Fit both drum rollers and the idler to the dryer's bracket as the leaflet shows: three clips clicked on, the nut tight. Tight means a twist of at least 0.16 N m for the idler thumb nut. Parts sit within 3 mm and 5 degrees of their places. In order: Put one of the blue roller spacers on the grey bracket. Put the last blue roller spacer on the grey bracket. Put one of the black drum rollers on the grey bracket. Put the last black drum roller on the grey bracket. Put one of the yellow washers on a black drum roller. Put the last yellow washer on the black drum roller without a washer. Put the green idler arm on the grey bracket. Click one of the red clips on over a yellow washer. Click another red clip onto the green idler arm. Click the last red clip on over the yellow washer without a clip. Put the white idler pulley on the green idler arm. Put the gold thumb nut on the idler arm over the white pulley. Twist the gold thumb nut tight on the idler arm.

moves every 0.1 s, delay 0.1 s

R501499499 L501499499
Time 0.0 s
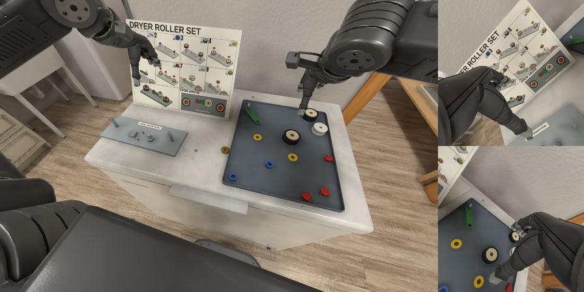C553 R552565335500600500530500595080t513490603i518589604m503589605r489590602l476588586e607522267 L452558356500600500470500405081t513510603i518411604m503410605r489410602l476412586e386540293

B499496499
B498486495
R502500497 B495472490
B493459486
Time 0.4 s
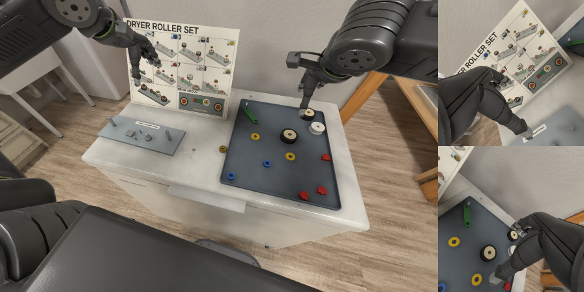C553 R552565335501600499530500595080t513490603i518589604m503589605r489590602l476588586e607522267 L453559355501600499470500405081t513510603i518411604m503410605r489410602l476412586e387540293

B491449482
B490443480
B489441479
L497500499 B489443480
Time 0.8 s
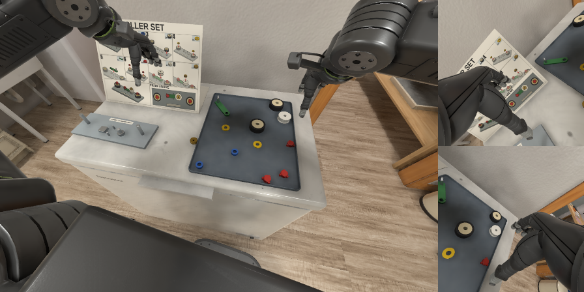C553 R552565335500600500530500595080t513490603i518589604m503589605r489590602l476588586e603522269 L453558355500600500470500405081t513510603i518411604m503410605r489410602l476412586e383540294

B490449482
B493458485
B495470489
B497483494
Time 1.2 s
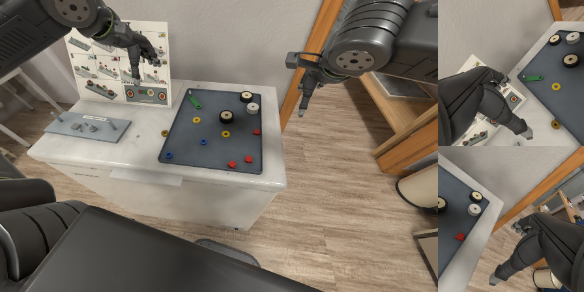C553 R551565336500600500530500595080t513490603i518589604m503589605r489590602l476588586e604522270 L452558356500600500470500405081t513510603i518411604m503410605r489410602l476412586e383540294

hold
hold
hold
hold
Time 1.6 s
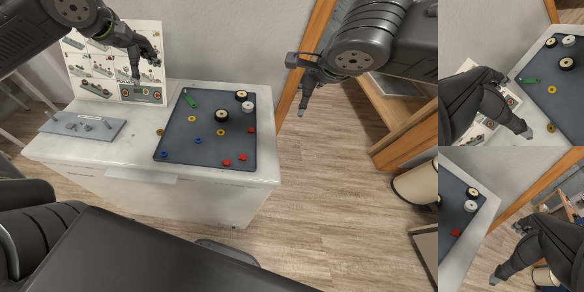C553 R552565335501600499530500595080t513490603i518589604m503589605r489590602l476588586e607522267 L452558356501600499470500405081t513510603i518411604m503410605r489410602l476412586e387540293

R503499498
hold
hold
hold
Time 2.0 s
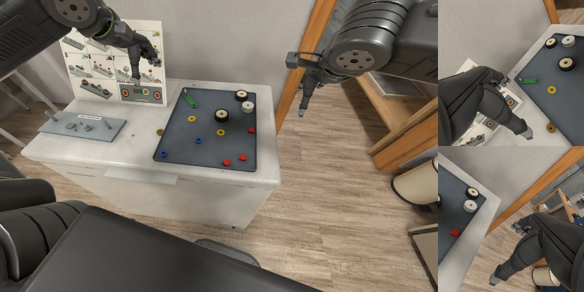C553 R552565335500600500530500595080t513490603i518589604m503589605r489590602l476588586e606522268 L452558356500600500470500405081t513510603i518411604m503410605r489410602l476412586e386540293

hold
hold
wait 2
Li501500500r500507501l500501501
Lm501500500r500532497l501517506
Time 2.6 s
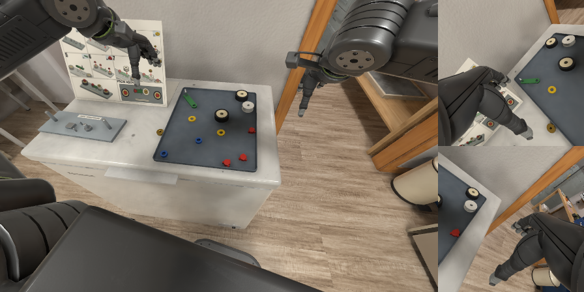C553 R552565335500600499530500595080t513490603i518589604m503589605r489590602l476588586e607522268 L452558356500600499470500405081t513510603i518411604m503410605r489410602l476412586e386540293

Li502500500m502500500r501553476l505544499
Lr502545460l506552476
Lr501522459l504534460
Lr501503477l501510469
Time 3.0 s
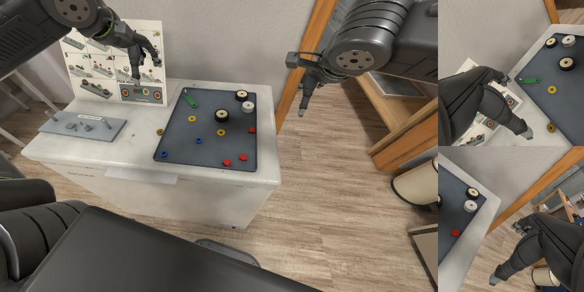C553 R552565335500600499530500595080t513490603i518589604m503589605r489590602l476588586e607522267 L452558356500600499470500405081t513510603i520411604m505410605r491466571l482465575e386540293

Lr500500492l500499485
Lr500500497
R503499498 L505502496500499500500t500495501i500508501m500506500l500500498
R507497496e503497494 L513508492500498500500t500489501i500514501m500511500
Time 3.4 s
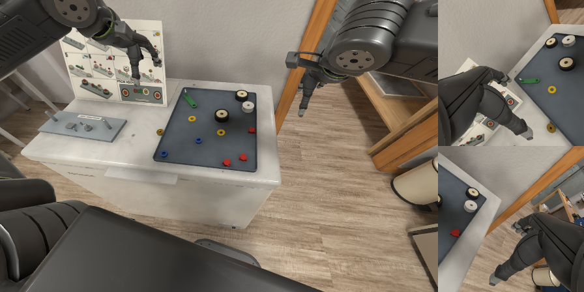C553 R552565335500600499530500595080t513490603i518589604m503589605r489590602l476588586e607522267 L452558356500600499470500405081t513510603i520412604m505411605r491467556l482467551e386540293

R515495493e506491486 L522518488500496500500t500489501i500513500m500512500
R524493490e509485477 L530531484500494500500t500488500i500511500m500512500
R533490487e513482467 L536545481501493500500t500488500i500510500m500512500
R541488484e516483460 L540557479501492500500t500489500i500505500m500511500
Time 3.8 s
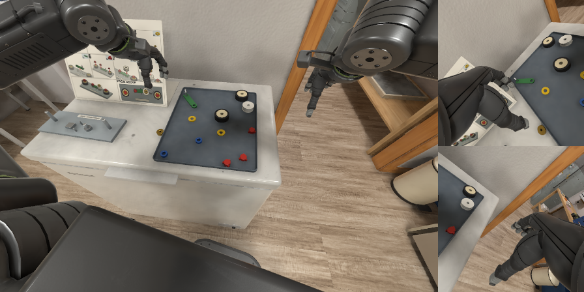C553 R557563334501600499530500595080t513490603i518589604m503589605r489590602l476588586e608520263 L459565352500600500475500403057t513496605i520428605m505426605r491467555l482467551e388540295

R547486482e517486455 L542566478500492500500t500495500i500504500m500505500e520501527
R550485481e519494455 L542571478500492500500t500501500i500501500m500501500e528495532
R548486481e519502460 L539569479500493499500t500496500i500503500m500502500l501500499e533494534
R544487483 L534564481500493499500t500499500i500501500m500501500e537494535
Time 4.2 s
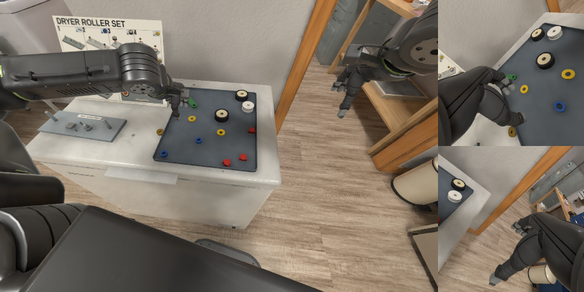C553 R571559329500600500530500595080t513490603i518589604m503589605r489590602l476588586e614515250 L473586346499600500484500401044t513490605i520433605m505433605r491467555l482467551e393540303

R536489485 L527554484500493499500t500497500i500502500m500502500e536498532
R526492489 L520542488500494499500i501500500m500501500
R516495492 L513529492i501500500m501500500
L507516495i500499500m500499500
